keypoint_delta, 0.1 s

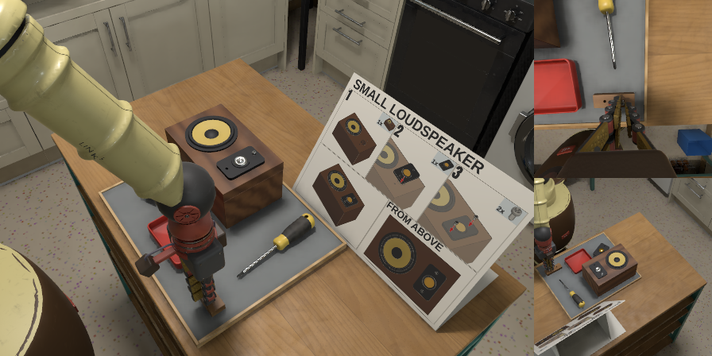R -112 745 399, 0 100 0, 60 0 -80, 7. Camera 803, 0 74 67, 100 0 0

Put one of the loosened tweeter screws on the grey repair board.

R500502499504500494496500506
